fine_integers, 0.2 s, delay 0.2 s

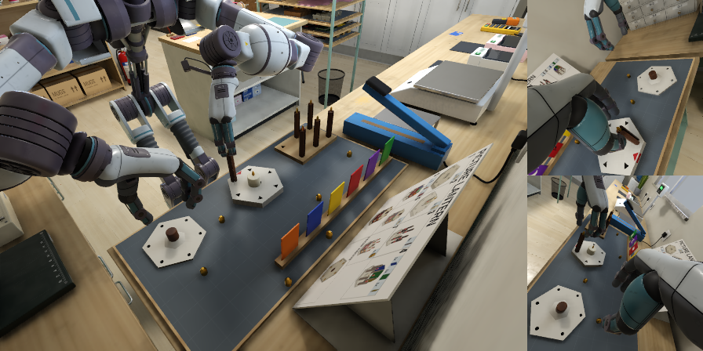R 742 -326 214, 0 0 -100, 17 99 0, 62, tips 21 17 153, 30 99 155, 5 99 155. L 605 -79 165, 3 -2 -100, -79 61 -3, 42, tips 21 -27 154, 30 -89 155, 5 -89 155. Base. Camera 1161 -437 610, -57 49 -66, 70 71 -7
74218,-32612,21412,2676,31299,3,6176,2106,1675,15322,2991,9900,15459,548,9882,15454,60496,-7883,16511,-13853,28027,-487,4188,2095,-2673,15367,2964,-8899,15481,539,-8903,15472,0,0,0

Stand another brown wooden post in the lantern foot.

74223,-32598,21407,2676,31298,2,6199,2105,1653,15321,2988,9843,15458,551,9884,15449,61758,-3526,18811,-15472,27221,-327,4228,2117,-2697,15349,2961,-8921,15484,543,-8896,15476,-6,-5,-1
